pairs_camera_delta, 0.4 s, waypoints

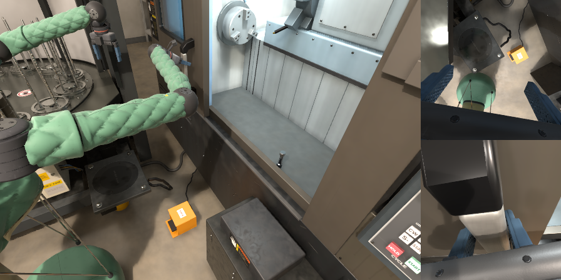R -144 -466 1367, 71 2 70, 59 52 -62, 42. L -522 -424 1171, -1 76 64, 96 18 -20, 110. Camera 1580, 0 -76 -64

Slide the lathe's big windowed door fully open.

R: position x=-4 y=-1 z=+1 rotation rx=+0.2 ry=-1.8 rz=-1.0 grip=+38 | L: position x=-2 y=+0 z=+1 rotation rx=+0.0 ry=+0.1 rz=+0.0
